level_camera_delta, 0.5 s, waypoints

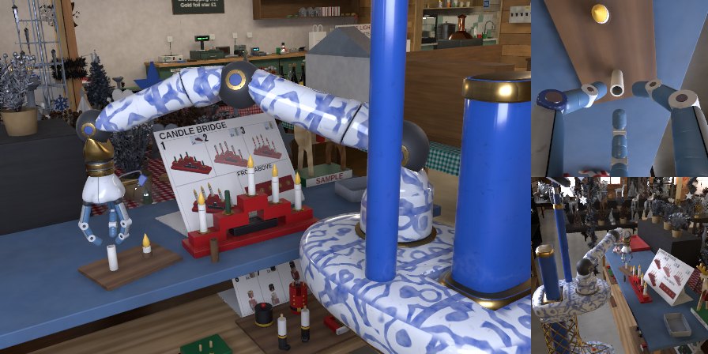R -366 456 1067, 1 100 -1, 5 -1 -100, 35, tips 0 -25 146, 22 12 146, -23 13 146. Base. Camera 547, -1 29 96, 100 3 0

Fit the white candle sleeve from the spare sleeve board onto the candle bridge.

R498536502500500500494t500504500i497498500m504498500 B500500500
